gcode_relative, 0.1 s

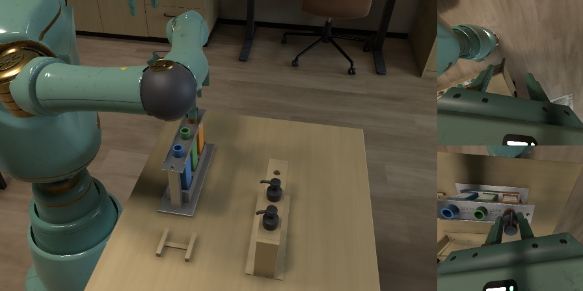R 397 -144 173, 0 0 -100, 14 99 0, 31. L 330 237 293, -7 11 -99, 86 51 0, 68. Base. Camera 265 -966 776, 18 73 -66, 97 -24 0

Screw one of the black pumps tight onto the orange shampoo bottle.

T1 G91 G1 X0.8 Y-0.8 Z-0.2 A-0.2 B0.1 C-5.5 S20.9
